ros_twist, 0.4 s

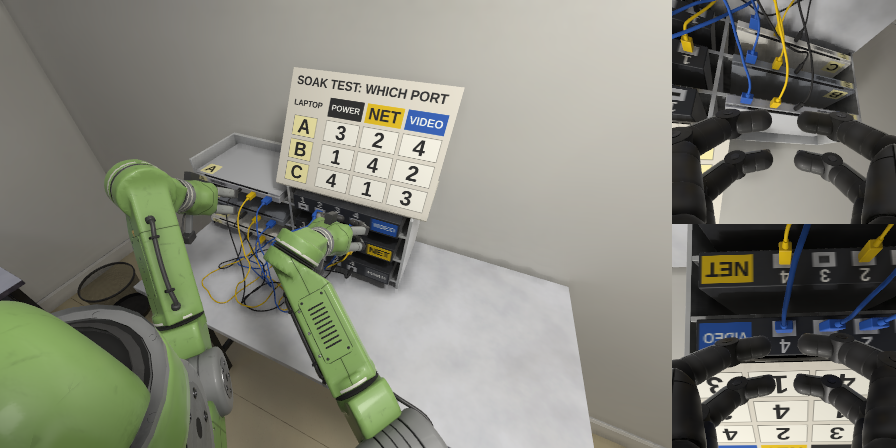R 588 232 1065, 88 0 -47, 0 100 1, 19, tips 18 -17 130, 18 18 131, -18 15 130, -18 -15 130. L 494 522 1110, 70 25 -66, -34 94 0, 18, tips 18 17 130, 18 -17 130, -18 -16 131, -18 17 131. Base. Head 25 41. Camera 108 38 1531, 68 31 -66, 42 -91 0

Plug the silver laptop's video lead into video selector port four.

right_twist: {linear: {x: -0.051, y: 0.001, z: 0.024}, angular: {x: -0.02, y: 0.49, z: 0.01}}
right_gripper: {position: 0.017}
right_thumb: {thumb_x: 0.000, thumb_y: 0.000, thumb_z: 0.000}
right_index: {index_x: 0.000, index_y: 0.000, index_z: 0.000}
right_middle: {middle_x: 0.000, middle_y: 0.000, middle_z: 0.000}
right_ring: {ring_x: 0.000, ring_y: 0.000, ring_z: 0.000}
left_twist: {linear: {x: 0.000, y: 0.000, z: 0.000}, angular: {x: 0.00, y: 0.00, z: 0.00}}
left_gripper: {position: 0.018}
left_thumb: {thumb_x: 0.000, thumb_y: 0.000, thumb_z: 0.000}
left_index: {index_x: 0.000, index_y: 0.000, index_z: 0.000}
left_middle: {middle_x: 0.000, middle_y: 0.000, middle_z: 0.000}
left_ring: {ring_x: 0.000, ring_y: 0.000, ring_z: 0.000}
cmd_vel: {linear: {x: 0.000, y: 0.000}, angular: {z: 0.000}}
head: {pan: 0.00, tilt: 0.00}
